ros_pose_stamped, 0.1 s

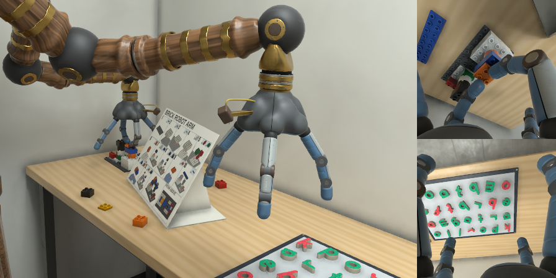R 630 26 269, 0 0 -100, 0 100 0, 195, tips 0 -110 179, 109 0 179, 0 109 179, -109 0 179. L 77 790 94, 0 0 -100, 70 -71 0, 18, tips 0 19 162, 133 0 167, -1 -19 163, -134 0 167. Base. Camera 635 -711 540, -16 96 -25, 98 17 5
right_pose: {position: {x: 0.6304, y: 0.0261, z: 0.2687}, orientation: {x: 0.000, y: 1.000, z: 0.001, w: 0.002}}
right_gripper: {position: 0.1954}
right_thumb: {thumb_x: 0.0000, thumb_y: -0.1096, thumb_z: 0.1789}
right_index: {index_x: 0.1094, index_y: 0.0000, index_z: 0.1790}
right_middle: {middle_x: 0.0000, middle_y: 0.1094, middle_z: 0.1790}
right_ring: {ring_x: -0.1094, ring_y: 0.0000, ring_z: 0.1790}
left_pose: {position: {x: 0.0775, y: 0.7901, z: 0.0943}, orientation: {x: -0.926, y: -0.378, z: -0.001, w: 0.001}}
left_gripper: {position: 0.0183}
left_thumb: {thumb_x: 0.0000, thumb_y: 0.0190, thumb_z: 0.1624}
left_index: {index_x: 0.1328, index_y: 0.0001, index_z: 0.1674}
left_middle: {middle_x: -0.0006, middle_y: -0.0189, middle_z: 0.1628}
left_ring: {ring_x: -0.1336, ring_y: 0.0000, ring_z: 0.1673}
base: {forward: 0.0000, left: 0.0000, turn_left: 0.000}

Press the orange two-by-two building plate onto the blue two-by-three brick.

right_pose: {position: {x: 0.6303, y: 0.0262, z: 0.2687}, orientation: {x: 0.000, y: 1.000, z: 0.001, w: 0.002}}
left_pose: {position: {x: 0.0779, y: 0.7897, z: 0.0883}, orientation: {x: -0.926, y: -0.378, z: -0.001, w: 0.001}}
left_gripper: {position: 0.0035}
left_thumb: {thumb_x: 0.0000, thumb_y: 0.0171, thumb_z: 0.1611}
left_index: {index_x: 0.1329, index_y: 0.0001, index_z: 0.1673}
left_middle: {middle_x: -0.0003, middle_y: -0.0161, middle_z: 0.1610}
left_ring: {ring_x: -0.1340, ring_y: 0.0000, ring_z: 0.1667}
base: {forward: 0.0000, left: -0.0001, turn_left: 0.000}
